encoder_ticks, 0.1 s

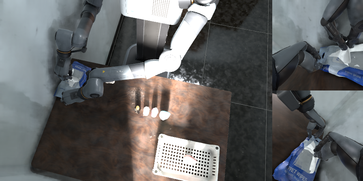R joints -18 24 2 136 13 -80 17, 433 -345 61, 1 -4 -100, 99 -11 1, 0, tips 16 38 124, 24 51 125, 6 50 126, -13 48 121. L joints 62 -3 -74 60 55 -28 21, 531 -318 23, -6 -33 -94, -51 82 -25, 13, tips 18 -32 124, 25 -61 125, 6 -61 124, -13 -40 67. Torso joints 615. Camera 762 93 1019, -33 -8 -94, -23 97 0
1845,2321,2067,3593,2199,1138,2237,0,16,38,124,24,51,125,6,50,126,-13,48,121,2755,2019,1210,2731,2673,1730,2285,13,18,-32,124,25,-61,125,6,-61,124,-13,-40,67,615

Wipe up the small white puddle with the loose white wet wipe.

1807,2312,2066,3624,2177,1155,2237,0,19,60,116,23,38,120,6,42,122,-13,48,121,2754,2020,1210,2731,2670,1731,2286,13,17,-32,124,25,-62,125,6,-61,125,-13,-40,67,615
